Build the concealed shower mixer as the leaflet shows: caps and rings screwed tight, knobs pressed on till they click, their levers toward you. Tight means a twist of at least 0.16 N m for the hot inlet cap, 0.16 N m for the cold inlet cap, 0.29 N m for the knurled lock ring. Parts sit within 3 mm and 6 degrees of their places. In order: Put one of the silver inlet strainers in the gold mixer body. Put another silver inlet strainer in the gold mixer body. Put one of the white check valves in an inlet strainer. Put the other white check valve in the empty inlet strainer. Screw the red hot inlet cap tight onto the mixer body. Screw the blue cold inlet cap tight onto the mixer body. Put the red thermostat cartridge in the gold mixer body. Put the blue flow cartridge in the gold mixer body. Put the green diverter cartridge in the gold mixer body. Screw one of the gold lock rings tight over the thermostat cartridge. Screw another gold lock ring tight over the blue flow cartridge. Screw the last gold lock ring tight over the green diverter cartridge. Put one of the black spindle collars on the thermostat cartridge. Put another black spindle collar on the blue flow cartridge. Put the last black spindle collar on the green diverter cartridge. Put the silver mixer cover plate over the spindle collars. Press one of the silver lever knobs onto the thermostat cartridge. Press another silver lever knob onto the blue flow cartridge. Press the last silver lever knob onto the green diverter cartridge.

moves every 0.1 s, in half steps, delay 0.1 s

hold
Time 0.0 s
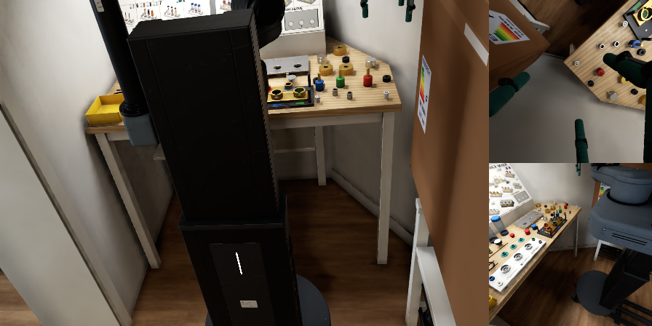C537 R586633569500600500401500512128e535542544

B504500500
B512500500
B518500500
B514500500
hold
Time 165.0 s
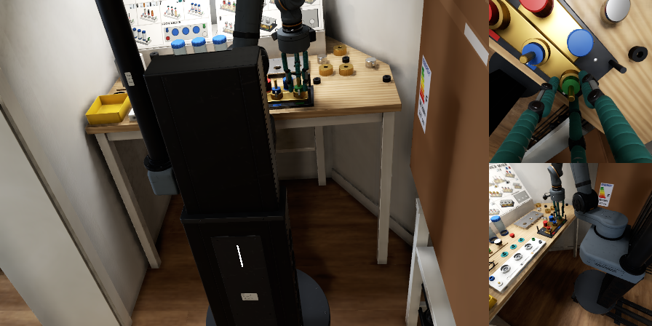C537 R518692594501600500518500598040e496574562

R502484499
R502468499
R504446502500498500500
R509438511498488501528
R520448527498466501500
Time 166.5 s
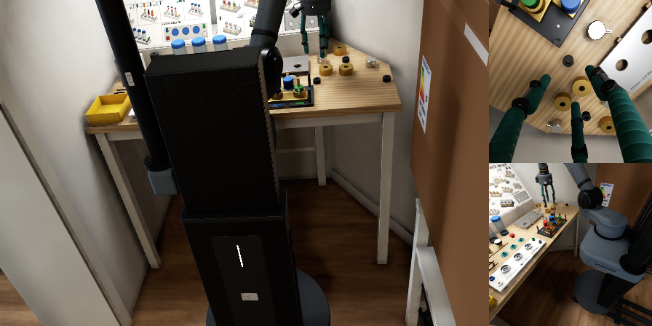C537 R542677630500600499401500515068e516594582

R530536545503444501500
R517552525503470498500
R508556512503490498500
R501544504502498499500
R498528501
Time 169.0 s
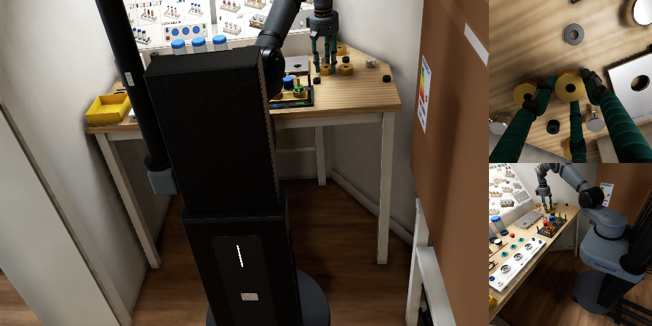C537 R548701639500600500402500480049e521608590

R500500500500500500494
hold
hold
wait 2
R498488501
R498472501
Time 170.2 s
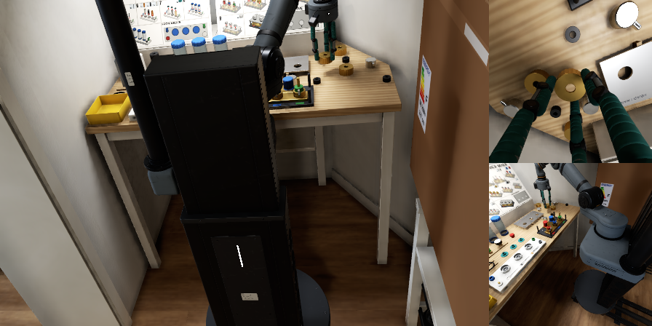C537 R547682639500600501402500479049e519602587

R464446478500470500500
R439466462497448499500
R418484449497428499500
R405496448498418501500
R402500447498416501500
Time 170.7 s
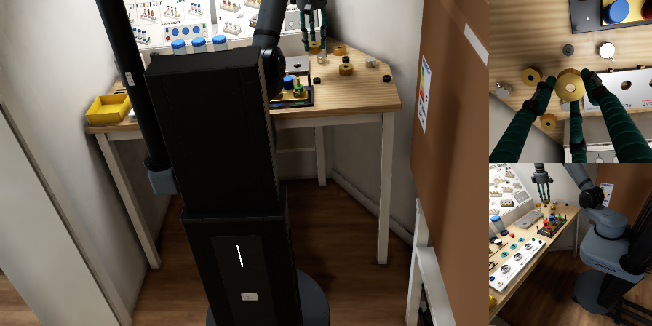C537 R532674630501600501422502438049e508585575

R401502448497416502500
R400502447497416502500
R400500444497416502500
R402500443498416501500
R402498443498416501500
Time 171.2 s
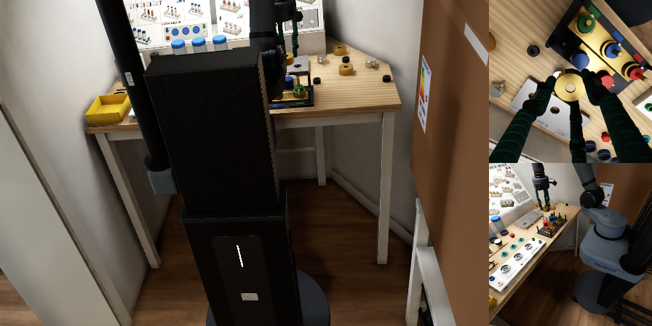C537 R506675615501600501490501401049e496574561

R403498444498416501500
R408502448497420502500
R418510456497428502500
R440522470498448501500
R463532481498468501500
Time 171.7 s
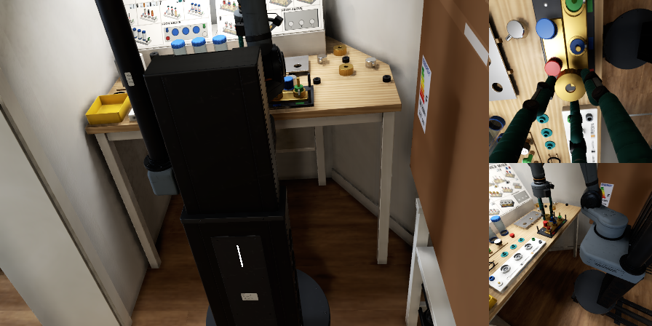C537 R481677600500600501562500421049e488570552

R483532489498486501500
R495524496
R500510500
R502502499500500500500
hold
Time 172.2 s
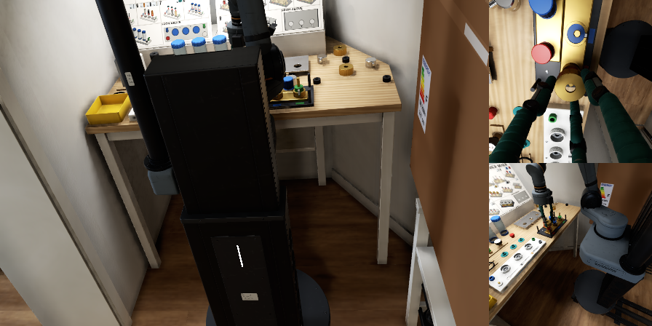C537 R479682599500600500567500425049e487571554

hold
R500506500
R502514499
R502526499
R503534498
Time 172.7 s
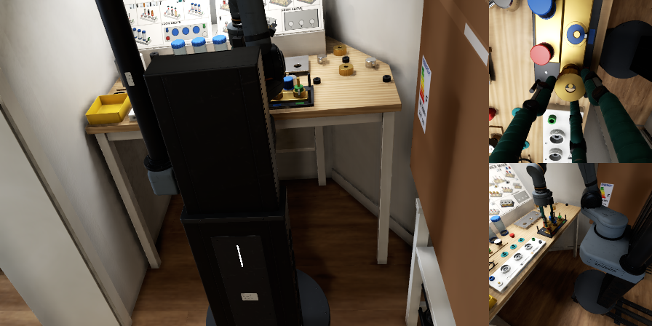C537 R479684599500600500567500425049e487572556

R502530499
R500520500
R500510500
R500506500
hold
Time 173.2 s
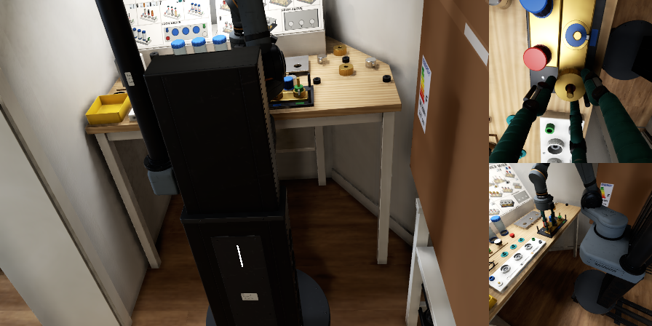C537 R479690599500600500567500426049e486573559

hold
R500504500500540500500
R500504500500580500500
R500504500500604500500
R500504500500616500500
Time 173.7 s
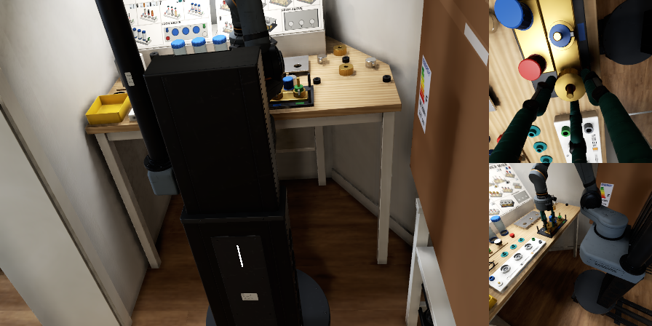C537 R479690599500600500524500403049e485573560

R502504499500620500500e501500502
R502504499500620500500
R503504501500620500500
R503504501500620500500
R502504499500620500500
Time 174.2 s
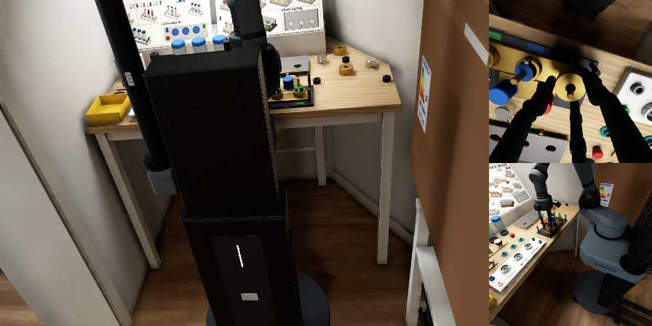C537 R479691599500600500423500436049e484572560

R502504499500620500500
R502504499500620500500
R502504499500622500500
R502504499500622500500
R502504499500620500500
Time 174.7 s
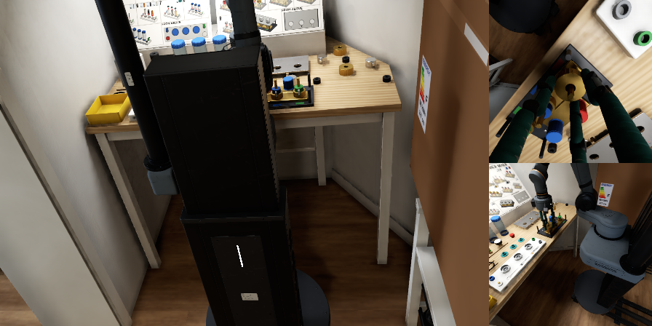C537 R479691599500600500409500542049e481572561

R502504499500620500500
R502504499500620500500
R502504499500620500500
R500504500500622500500
R500504500500622500500
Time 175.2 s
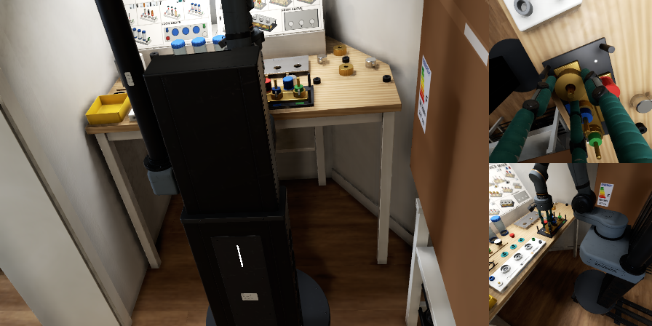C537 R479691599500600500509500600049e477571561

R500504500500620500500
R500504500500620500500
R500504500500618500500
R501504502500610500500
R501504502500596500514
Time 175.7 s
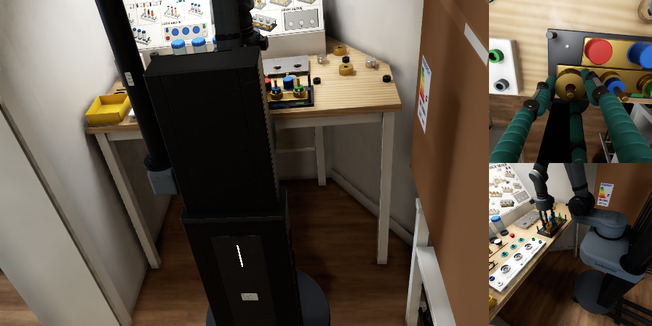C537 R479691599500600500588500548049e473571562

R501504502500558500510
hold
hold
R499496498500494500500
R500486500500460500500
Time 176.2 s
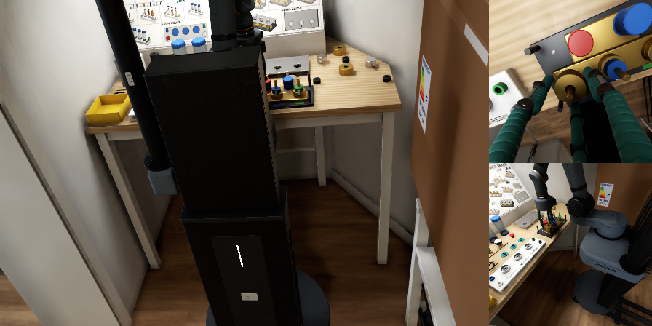C537 R479691599500600500597500526059e472571562

R502476499500422500500
R502482499500398500500
R500494500500386500500
R500500500500382500500
R500502500498382501500e525502498
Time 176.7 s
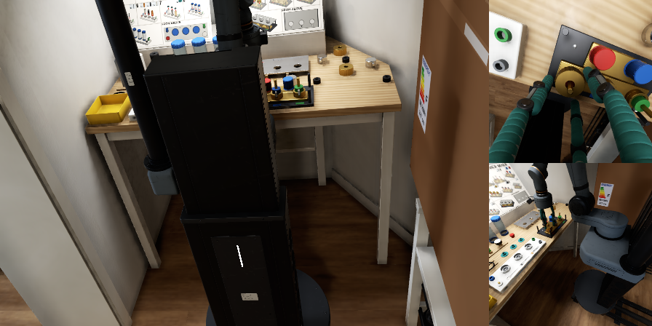C537 R480688599500600500537500593059e475570559

R499500498498382501500
R500500500500380500500
R500500500501380502500
R500500500499382503500
R501500502498382501500
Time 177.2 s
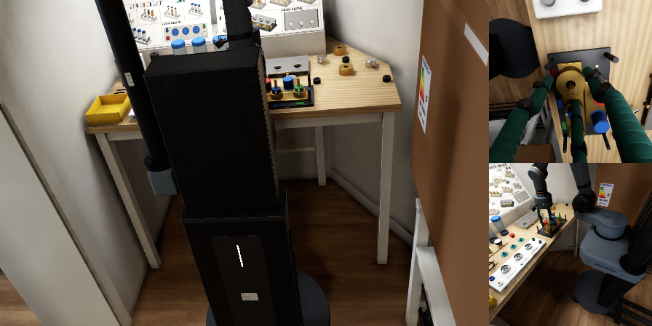C537 R480688599500600500432500573059e480571558

R501500502500382500500
R500500500500382500500
R499500498498382501500
R500500500498382501500
R500500500501380502500
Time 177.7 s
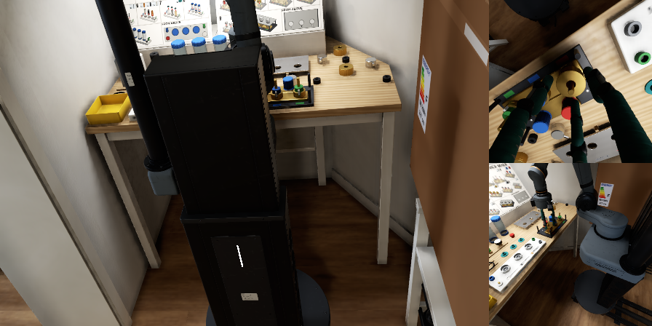C537 R479688599501600500404501471059e483571558

R500500500501380502500
R500500500500382500500
R500500500500382500500
R500500500498382501500
R500500500500380500500
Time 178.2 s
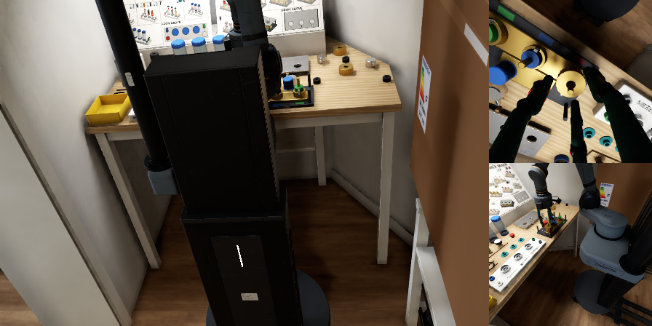C537 R479687599500600500484500401059e486572557

R500502500500382500500
R499514498500392500500
R497522499500408500485
R498516501500444500500
hold
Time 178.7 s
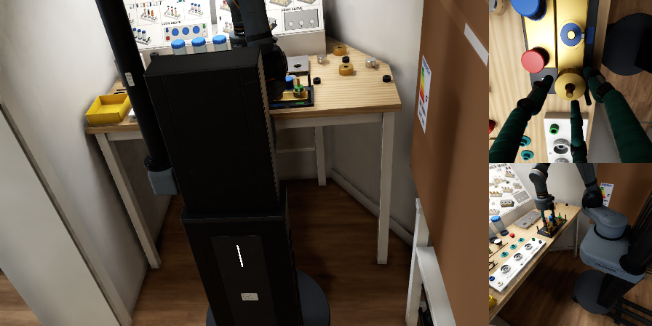C537 R479691598500600500566500425056e487574559

R500500500
hold
hold
R500500500500500500494
hold
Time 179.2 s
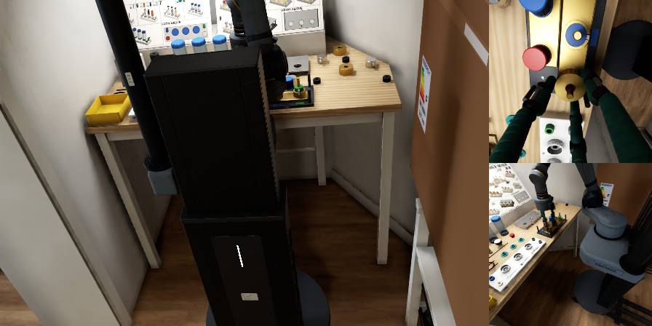C537 R479691599500600500567500426050e487574559

hold
R500500500500540500500
R502500499500582500500
R502500499500604500500
R502500499500612500500
R502500499500618500500
